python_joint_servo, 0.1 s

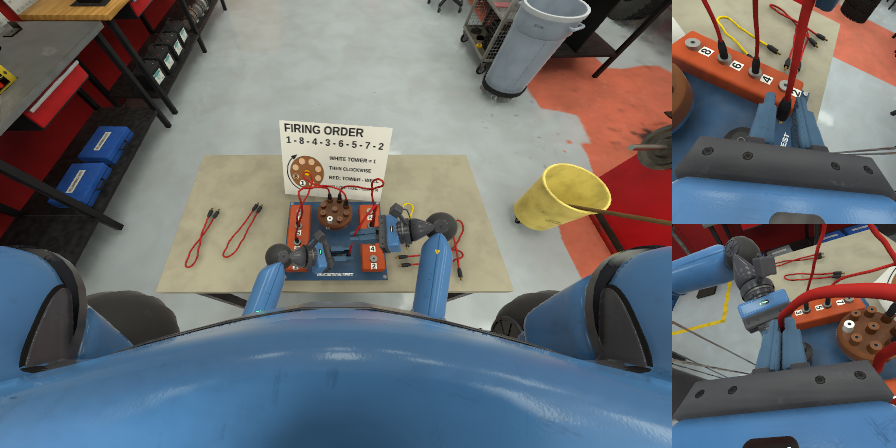R joints 10 -12 128 -109 106 -67, 350 -56 242, 5 92 -40, 100 -7 -3, 6. L joints -16 -22 118 56 -69 116, 335 -36 133, 19 -86 -47, -96 -26 8, 23. Torso joints 806. Base. Head 0 63. Camera 94 0 832, 45 0 -89, 0 -100 0
right.servo_j([0.170, -0.210, 2.226, -1.902, 1.843, -1.163])
right.gripper.move(0.006)
left.servo_j([-0.272, -0.376, 2.064, 0.984, -1.208, 2.019])
left.gripper.move(0.023)
torso.move(0.806)
base.move(0.000, 0.000, 0.000)
head.move(0.000, 1.099)

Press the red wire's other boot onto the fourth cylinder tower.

right.servo_j([0.170, -0.208, 2.224, -1.902, 1.843, -1.164])
right.gripper.move(0.003)
left.servo_j([-0.285, -0.371, 2.052, 0.981, -1.194, 2.022])
